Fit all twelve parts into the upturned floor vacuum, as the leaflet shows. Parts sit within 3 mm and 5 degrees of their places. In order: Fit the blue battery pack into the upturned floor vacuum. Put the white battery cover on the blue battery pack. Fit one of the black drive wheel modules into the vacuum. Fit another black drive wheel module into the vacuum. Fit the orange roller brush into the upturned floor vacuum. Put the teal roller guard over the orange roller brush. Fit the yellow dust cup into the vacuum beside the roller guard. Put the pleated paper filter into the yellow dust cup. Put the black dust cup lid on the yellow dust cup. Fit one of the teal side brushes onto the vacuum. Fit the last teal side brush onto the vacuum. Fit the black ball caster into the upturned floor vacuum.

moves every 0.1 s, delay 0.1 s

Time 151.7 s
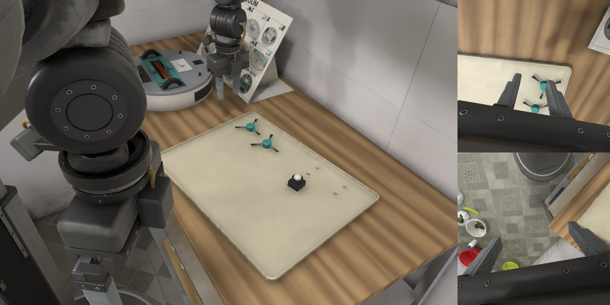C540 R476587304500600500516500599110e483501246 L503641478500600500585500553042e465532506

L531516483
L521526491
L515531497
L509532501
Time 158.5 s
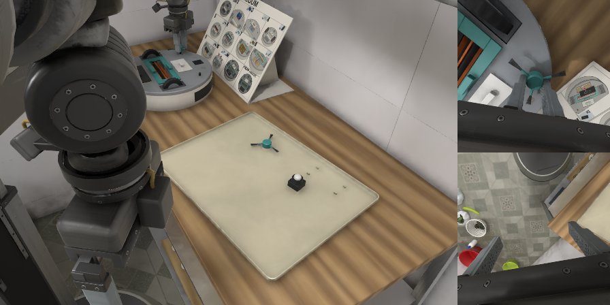C540 R476587304500600500516500599110e482501246 L457646568500600500556500583025e443537513

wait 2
L500500500
L500501500
L500502500
L500503500
L500503500
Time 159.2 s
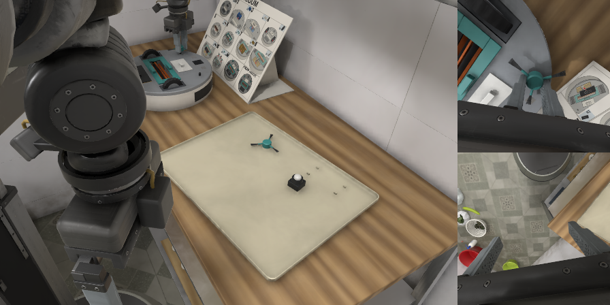C540 R476587304500600500516500599110e482501246 L458646568500600500556500583025e444538513

L499504500
L499504500
L500504500
L500503500
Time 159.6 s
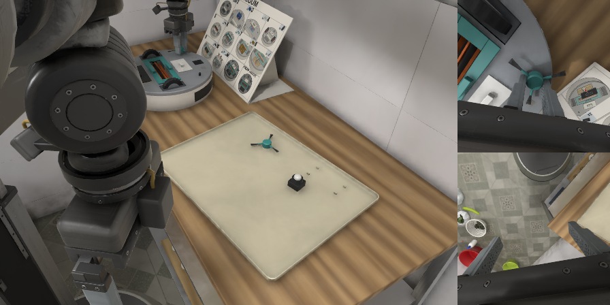C540 R476587304500600500516500599110e482501246 L457648568500600500556500583025e444540513

hold
hold
hold
L500501500
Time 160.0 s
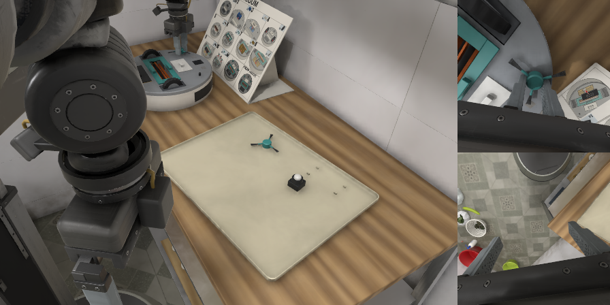C540 R476587304500600500516500599110e482501246 L457648568500600500556500583025e445541512

L500503500
L500505499
L500505500
L500505500
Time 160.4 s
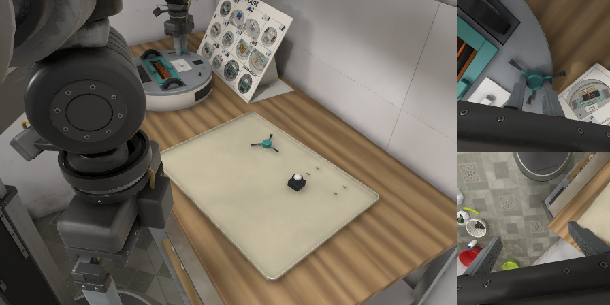C540 R476587304500600500516500599110e482501246 L457649568500600500556500583025e445542512

L500506500
L500507500
hold
hold
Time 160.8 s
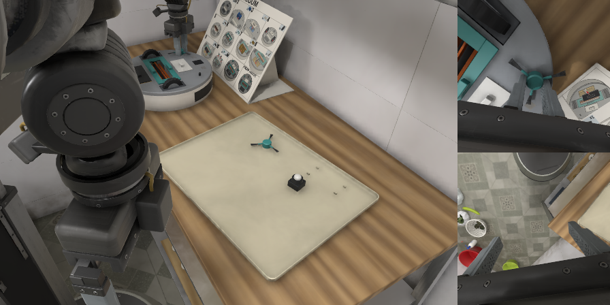C540 R476587303500600501516499599110e482501246 L457649568500600500556500583025e445543512

hold
L500504500
L500502500
L500500500
L499497500
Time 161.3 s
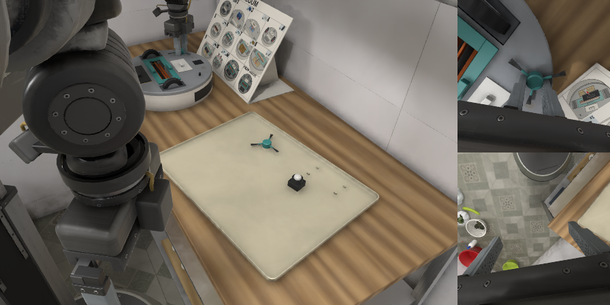C540 R476587304500600500516500599110e482501246 L457649568500600500556500583025e445543512

hold
hold
hold
L500499500
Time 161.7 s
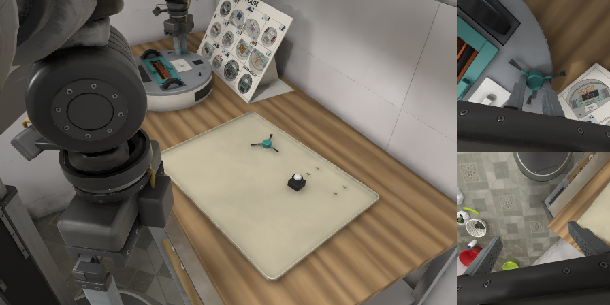C540 R476587304500600500516500599110e482501246 L457649568500600500556500583025e445541512

hold
L500501500
L501503500
L501505499
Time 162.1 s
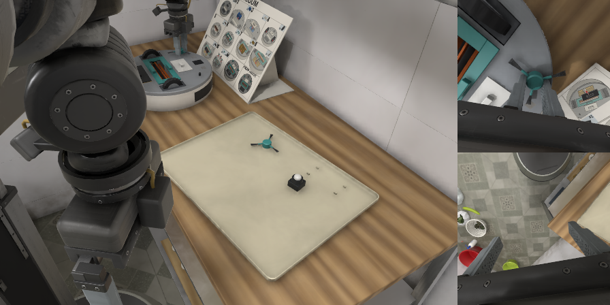C540 R476587304500600500516500599110e482501246 L457649568500600500556500583025e445541512

L501507500
L500509500
L500511499
L500513499
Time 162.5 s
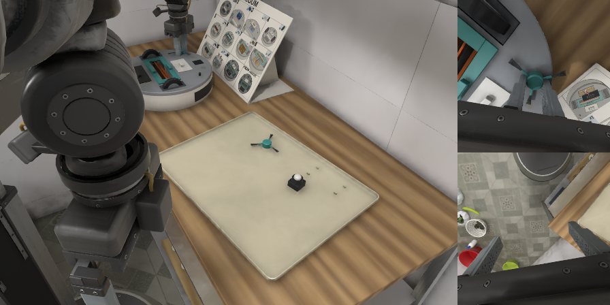C540 R476587303500600501516499599110e482501246 L457649568500600500556500583025e445544512

L501513499499500500500
hold
hold
hold
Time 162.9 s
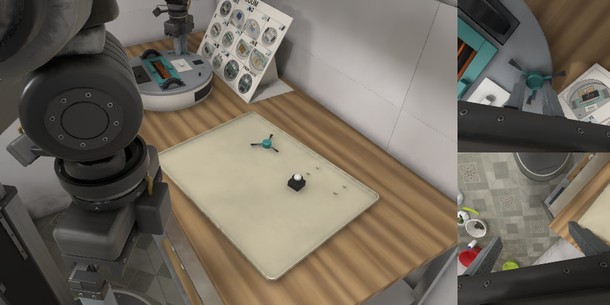C540 R476587303500600501516499599110e482501246 L457649568500600500556500583025e445545512

L501508500
L501504500
L501500500
L501498499
L500497499
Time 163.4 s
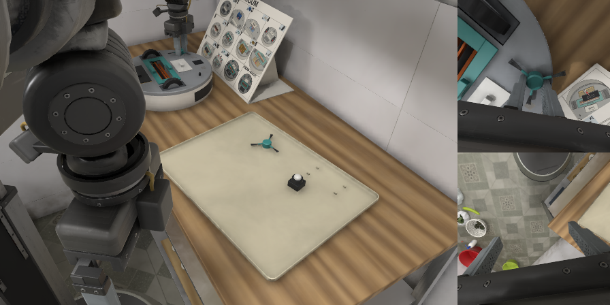C540 R476587304500600500516500599110e483501246 L457649568500600500556500583025e445543512

hold
hold
hold
hold
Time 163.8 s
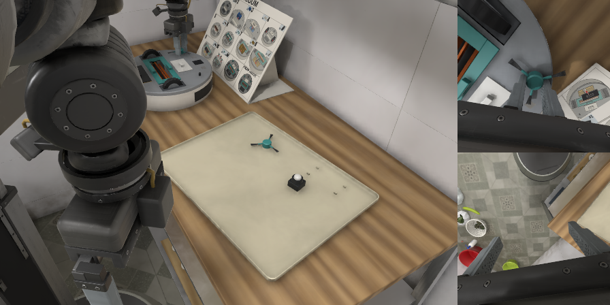C540 R476587304500600500516500599110e482501246 L457649568500600500556500583025e445541512

L501502500
L501503500
L501505499
L501505499
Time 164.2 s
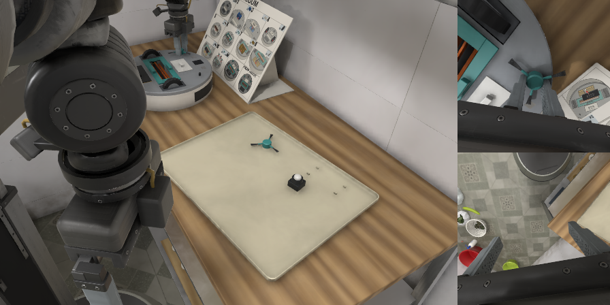C540 R476587304500600500516500599110e482501246 L458649568500600500556500583025e445542512

L501503499
L500501499
hold
hold
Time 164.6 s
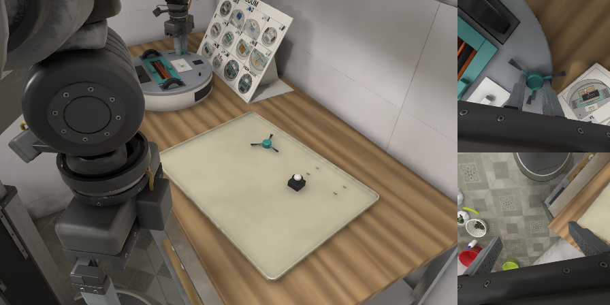C540 R476587304500600500516500599110e482501246 L458649568500600500556500583025e445542512

hold
L500500499500500500517
hold
hold
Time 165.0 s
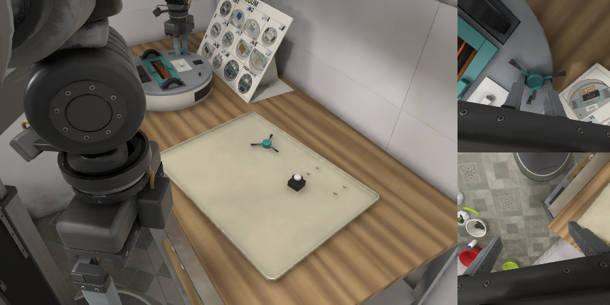C540 R476587304500600500516500599110e482501246 L458650568500600500556500583036e445542512

L500500500
hold
hold
L501496500
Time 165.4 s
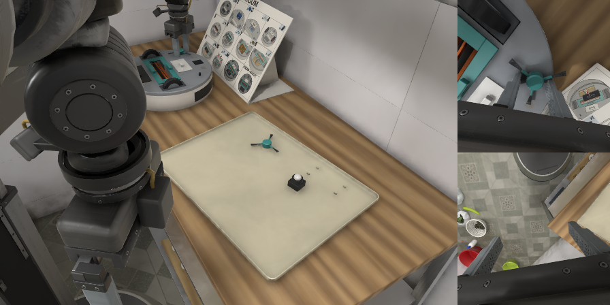C540 R476587304500600500516500599110e482501246 L458650568500600500556500583042e445542512

L501492500
L501484500
L501478497
L503478491
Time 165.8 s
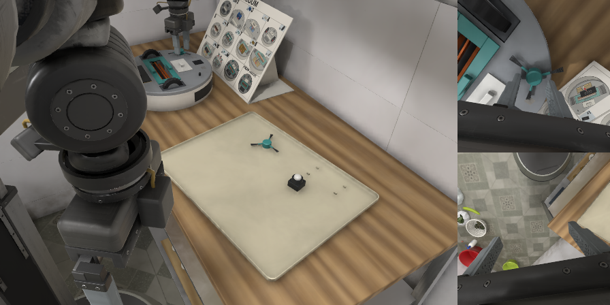C540 R476587304500600500516500599110e482501246 L458647568500600500556500583042e444539513

L508482484500501500500
L514490476500503500500e490484503
L520495469499504501500
L526499460499504501500
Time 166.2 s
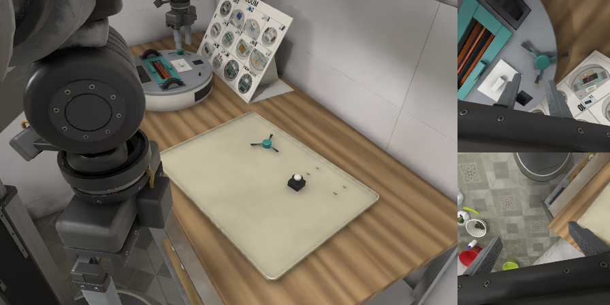C540 R476587304500600500516500599110e483501246 L461640563501600500557499582042e438531514

L530500454500504501500
L531500449500505500500
L530500448500505500500
L530501448500505500500
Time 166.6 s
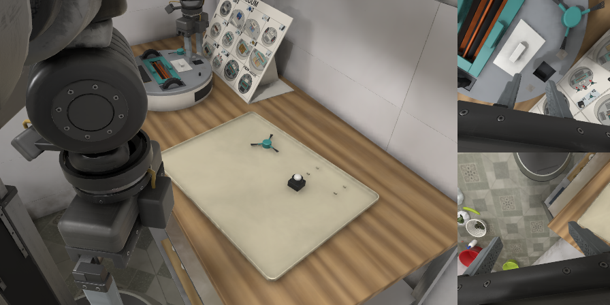C540 R476587304500600500516500599110e483501247 L473640544500600500562500578042e436528515

L533502449499505500500
L533503448499505500500
L531502449499505500500
L532501449500505500500e518510497
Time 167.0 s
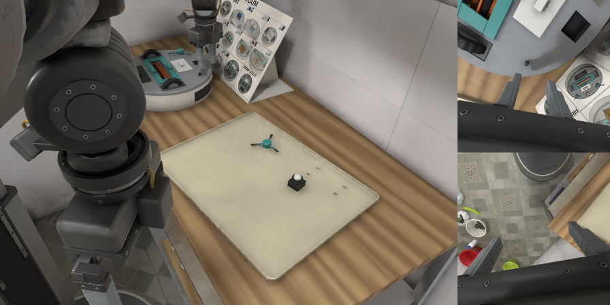C540 R476587304500600500516500599110e483501247 L485641524500600500567500574042e439529514

L531500450500505500500
L532500449500505500500
L533499448499505500500e529513491
L533500448499504500500
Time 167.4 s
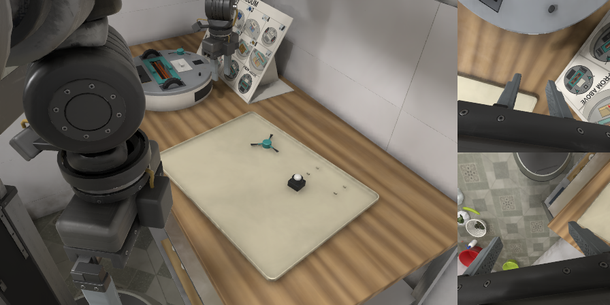C540 R476587304500600500516500599110e482501246 L497640505500600500572500569042e448532513

L532501447500505500500
L533500447500505500500e537515484
L532501449500505500500
L532503450500504500500
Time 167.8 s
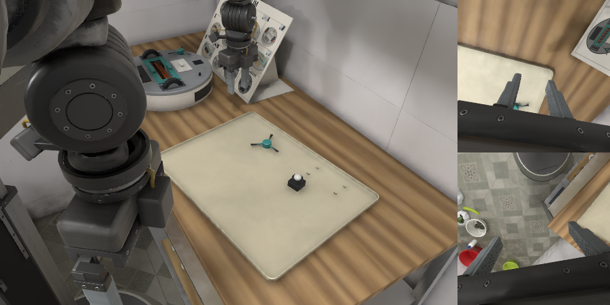C540 R476587304500600500516500599110e482501246 L509641485500600500576500565042e461538508

L533506451500505500500
L532514451500504500500
L528522454500503500500
L523530461
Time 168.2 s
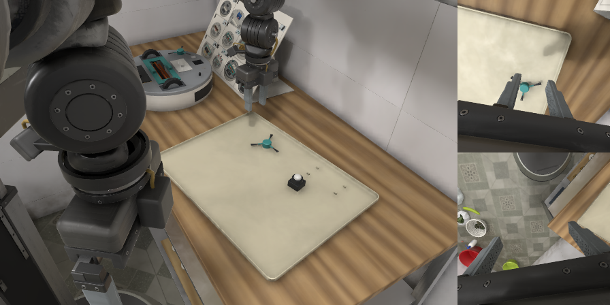C540 R476587304500600500516500599110e482501246 L521644466500600500580500560042e476544498

L517532469
L513529477
L510523482
L507516488
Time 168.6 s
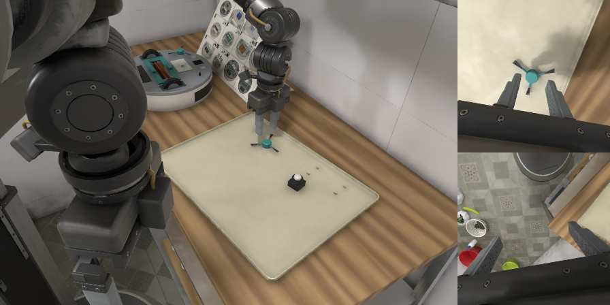C540 R476587304500600500516500599110e482501246 L528656455500600500580500560042e487553487

L504510492
hold
hold
hold
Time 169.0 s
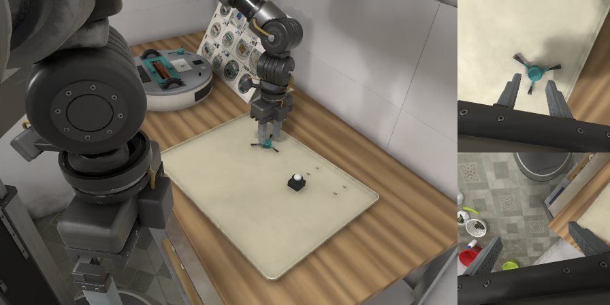C540 R476587304500600500516500599110e482501246 L529659452500600500580500560042e489556483

hold
hold
L500503500
L501506500
L500512500
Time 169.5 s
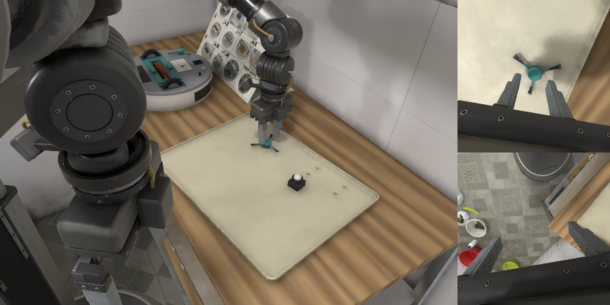C540 R476587304500600500516500599110e482501246 L529659452500600500580500560042e489557484

L501515500500501500500
L500514500
L500509500
L500504500
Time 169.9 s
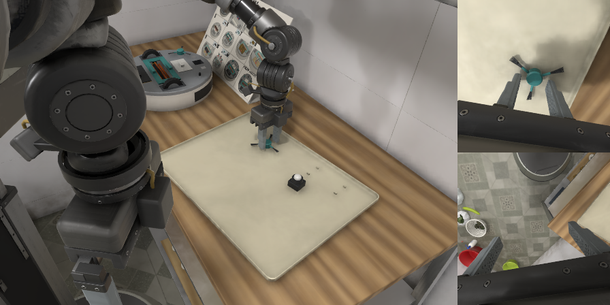C540 R476587304500600500516500599110e482501246 L530665452500600500581500559042e490559482

hold
hold
hold
L500500500500500500460
L500500500500500500460
